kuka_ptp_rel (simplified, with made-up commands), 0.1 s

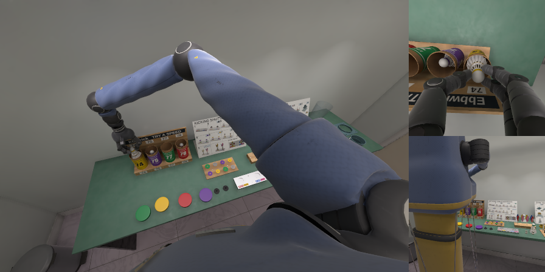R joints 94 -7 -114 76 -67 10 84, 753 255 238, 0 1 -100, -1 100 1, 19, tips 0 -21 177, 15 20 179, -15 20 179. Torso joints 900. Base. Camera 134 -24 934, 63 -20 -75, -30 -95 0

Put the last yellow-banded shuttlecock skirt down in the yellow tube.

PTP_REL {A1 -0.43, A2 -0.10, A3 -0.19, A4 -0.31, A5 0.20, A6 -0.26, A7 -0.17}
GRIP(3.8)
